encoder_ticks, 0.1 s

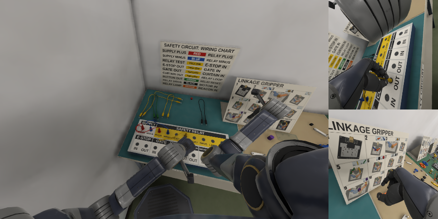R joints 23 28 38 95 -14 -77 17, 395 -583 154, 25 6 -97, 22 -98 0, 12, tips 15 28 125, 15 66 126, 7 43 74, -10 40 66, -21 39 60. L joints -36 10 -28 98 -3 -67 -6, 297 -161 77, 19 4 -98, -38 92 -4, 0, tips 16 -41 124, 24 -52 125, 6 -54 125, -10 -42 59, -22 -41 54. Torso joints 702. Base. Head -11 52. Camera 104 -15 708, 61 -12 -78, -19 -98 0
2304,2366,2480,3127,1889,1173,2244,12,15,28,125,15,66,126,7,43,74,-10,40,66,-21,39,60,1641,2159,1725,3165,2017,1286,1985,0,16,-41,124,24,-52,125,6,-54,125,-10,-42,59,-22,-41,54,702,0,0,2048,1923,2634

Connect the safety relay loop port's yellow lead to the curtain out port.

2305,2368,2480,3127,1888,1170,2244,12,15,28,125,15,66,126,6,43,74,-10,40,66,-21,39,60,1640,2169,1725,3159,2026,1264,1985,0,16,-41,123,23,-53,125,6,-55,125,-10,-41,61,-21,-40,55,701,0,0,2048,1924,2633
